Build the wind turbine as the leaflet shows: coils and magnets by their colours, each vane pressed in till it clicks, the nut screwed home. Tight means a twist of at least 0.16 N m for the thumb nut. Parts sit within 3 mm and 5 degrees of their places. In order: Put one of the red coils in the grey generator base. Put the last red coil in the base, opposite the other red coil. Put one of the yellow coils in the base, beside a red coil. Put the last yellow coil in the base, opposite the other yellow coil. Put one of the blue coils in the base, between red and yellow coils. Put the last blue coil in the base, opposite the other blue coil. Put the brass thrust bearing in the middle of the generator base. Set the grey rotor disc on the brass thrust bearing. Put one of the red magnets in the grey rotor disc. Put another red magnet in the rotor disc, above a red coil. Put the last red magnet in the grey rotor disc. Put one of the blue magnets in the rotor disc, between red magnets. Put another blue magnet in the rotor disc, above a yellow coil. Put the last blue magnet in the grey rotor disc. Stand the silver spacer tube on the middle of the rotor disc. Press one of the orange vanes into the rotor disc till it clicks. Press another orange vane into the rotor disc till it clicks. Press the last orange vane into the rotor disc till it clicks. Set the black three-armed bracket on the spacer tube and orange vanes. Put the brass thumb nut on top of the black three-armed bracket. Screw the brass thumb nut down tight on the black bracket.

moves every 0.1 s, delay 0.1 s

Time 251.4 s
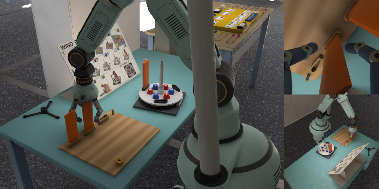C530 R453660482500600500415500552054t500465647i530518647m470518646e507531467

Rt500506500i495497500m504498500
Rt500506500i495497500m504498500
Rt500506500i495497500m504498500
Rt500506500i495497500m504498500
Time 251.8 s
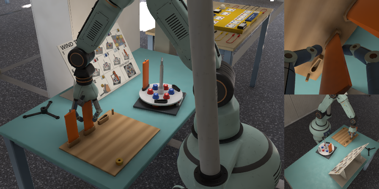C530 R453660482500600500415500552039t500474647i523514647m475515646e507531467

Rt500506500i495497500m504497500
Rt500506500i495497500m504497500
Rt500506500i495497500m504497500
Rt500506500i495497500m504498500
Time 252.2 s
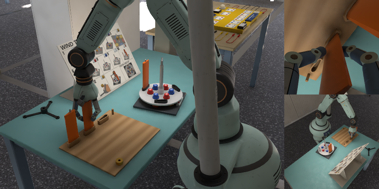C530 R453660482500600500415500552026t500481647i517510647m479512646e507531467

Rt500506500i495497500m504498500
Rt500506499i495497499m504498500
Rt500500499i499499499m504498500
Rm502499500
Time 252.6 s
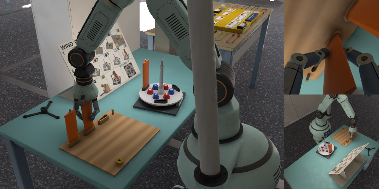C530 R453660482500600500415500552016t500487647i513509648m484510647e507531467

Rt500508497i491494496m506496497
Rt500515494i485490492m512493493
Rt500518491i481487488m517490489
Rm515489490
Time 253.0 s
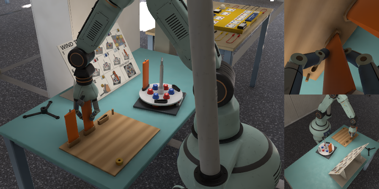C530 R453660482500600500415500552011t500488647i510508646m487509646e507531467

R500498500i487486490m512489492
R500496500m510488492
R500491500i489486490
R500484500
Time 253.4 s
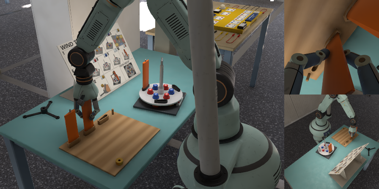C530 R453660482500600499415500552008t500488647i507508645m490509644e508531467

R501477500i490485491
R504471502m509488493
R511470506500497500500
R521474512500493500500
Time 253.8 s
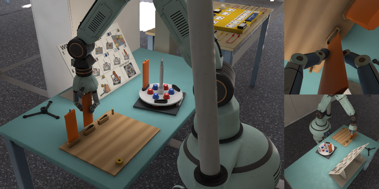C530 R454650482500600500415500552008t500488647i507508645m490508644e514527466

R528478516500491500500i491485491m508488493
R530479518500491499500
R530479517500491499500i492484492
R530478517500492499500
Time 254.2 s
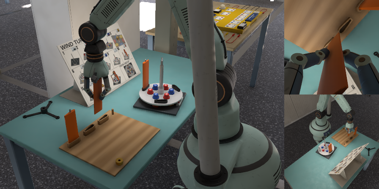C530 R465639489499600500409500542008t500487647i507507645m490508644e526520464

R530478517501492500500t500518490i493484492m507488494
R531479517501491499500
R531480517500491499500
R532481518500491499500
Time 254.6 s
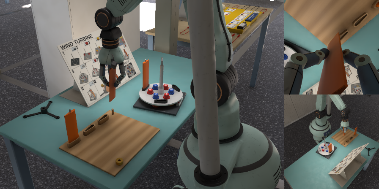C530 R478630496499600500404499529008t500487647i507507645m490507644e539516460

R533483518500491499500t500519490i494484493m506487495
R534485517500490499500
R535488517501489499500
R536491518501488499500
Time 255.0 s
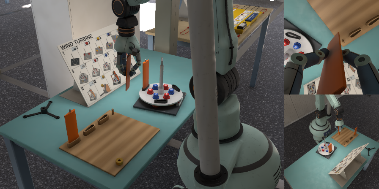C530 R493622504499600499401499515008t500487647i507506645m490507645e548513455

R536493518500488499500t500520489i495484493m505487494
R536494518500488499500
R537494518501488499500
R538494517501488499500
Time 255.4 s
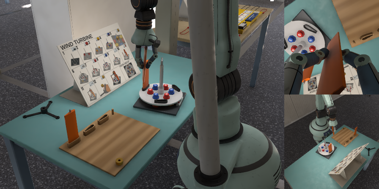C530 R508619511499600499400499497008t500487647i507506645m490507645e551513449

R537494517500487499500
R537495518500487499500
R535496520500488499500
R534497524501489499500
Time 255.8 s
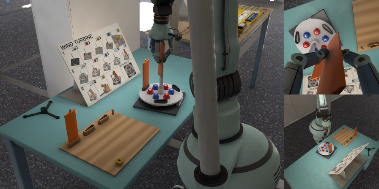C530 R525616519499600499402499478008t500486647i507506645m490507645e550513446

R530498528501490499500
R527499531500490499500
R524502533500490499500
R522505535501491499500
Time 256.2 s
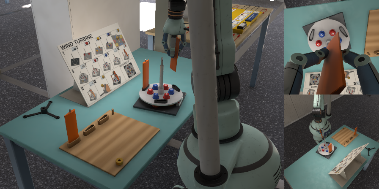C530 R538615530499600499407499463008t500486647i507506645m490507645e547513453

R517512533501492499500t500521488i495485493m504487494
R510522530500495499500
R503531525500497499500
R499535520501498499500
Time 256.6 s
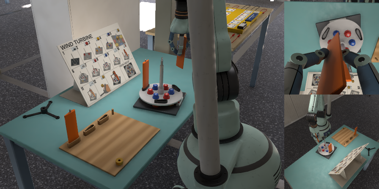C530 R545620544499600499412499452008t500487647i507506645m490507645e546516469

R497536514
R496536508
R496531503
R498525500
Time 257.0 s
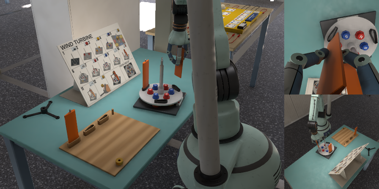C530 R544636551500600499413500450008t500487647i507506645m489507645e545520482

R499518500
R499511500
R499506500
Rt500521487i496486494m504487495
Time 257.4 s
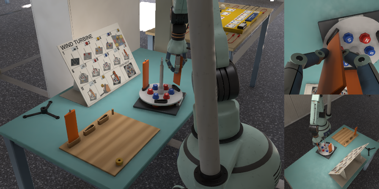C530 R544644551500600500413500451008t500487647i507506645m489507645e544523487

hold
hold
R500501500500499500500
R499502499
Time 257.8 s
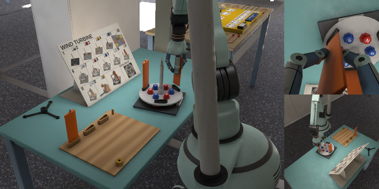C530 R543645551500600500413500451008t500487647i507506645m489506645e544523488

R499503499501500499500
R498504499502500498500
R498504500502500497500
R499504500501500497500
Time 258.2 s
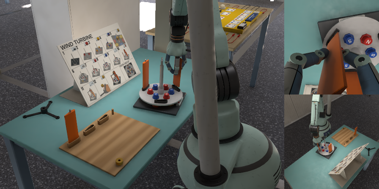C530 R543646551502600501414502450008t500487647i507506645m489506645e543523488

R499504500
R499502499501499499500
R500501499
hold
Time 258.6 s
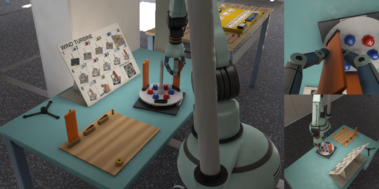C530 R543648551505600503414505449008t500487647i507506645m489506645e542523488

hold
hold
hold
R501501501500501501500
R501502501
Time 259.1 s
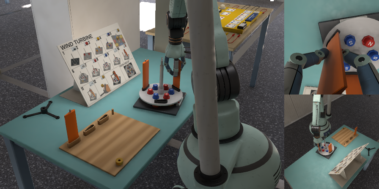C530 R543648551505600503414506449008t500487647i507506645m489506645e542523488

R500503500500500501500
R499504500
R500503500
R500503500
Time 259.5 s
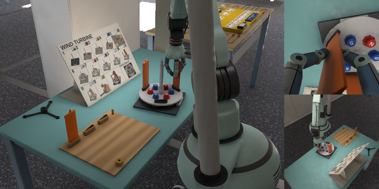C530 R543649551503600503414505450008t500487647i507506645m489506645e542524489

R500503500
R500503500
R500503500
R500503500
